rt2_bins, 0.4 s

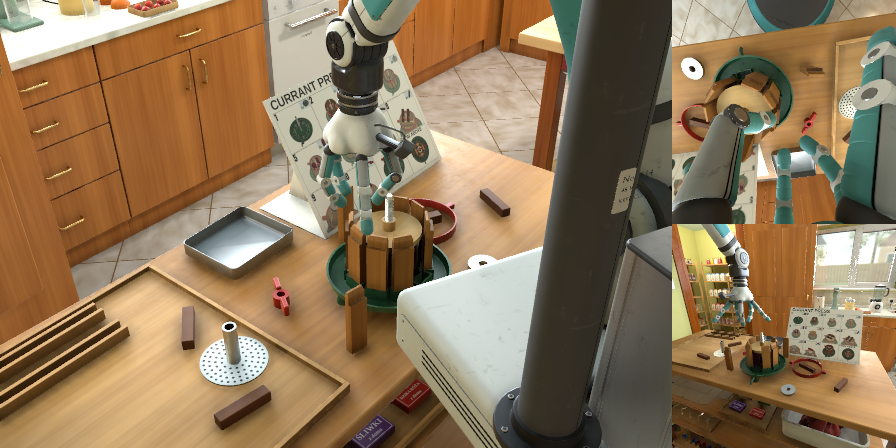R 511 98 246, -1 1 -100, 60 80 0, 41, tips 0 -29 147, 113 -37 129, 17 23 147, -17 23 147, -111 -36 131. Base. Camera -372 504 847, 77 -32 -56, -40 -92 -3

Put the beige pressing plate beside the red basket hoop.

0 156 75 116 128 127 163 188 128 128 128 129 128 128 128 128 128 128 128 128 128 128 128 128 128 128
